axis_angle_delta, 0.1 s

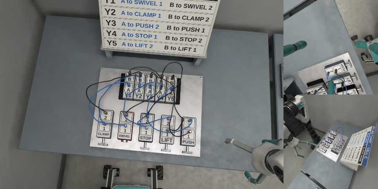R 333 -401 257, 13 -5 -99, -50 86 -11, 119, tips 0 -66 199, 57 33 200, -57 33 200. Base. Camera 310 -67 1083, 24 1 -97, 2 -100 -1

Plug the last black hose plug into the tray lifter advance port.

done
